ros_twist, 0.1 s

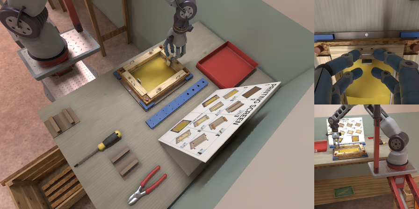R 692 463 908, 0 0 -100, 100 0 0, 20, tips 18 -18 146, 18 19 147, -18 16 146, -18 -15 146. Base. Camera 1036 -15 1505, -27 35 -90, 65 75 10

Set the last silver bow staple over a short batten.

twist: {linear: {x: 0.006, y: -0.010, z: -0.001}, angular: {x: 0.08, y: -0.02, z: 0.00}}
gripper: {position: 0.006}
thumb: {thumb_x: 0.000, thumb_y: 0.000, thumb_z: 0.000}
index: {index_x: 0.000, index_y: 0.012, index_z: 0.001}
middle: {middle_x: 0.000, middle_y: 0.000, middle_z: 0.000}
ring: {ring_x: 0.000, ring_y: 0.000, ring_z: 0.000}
cmd_vel: {linear: {x: 0.000, y: 0.000}, angular: {z: 0.00}}
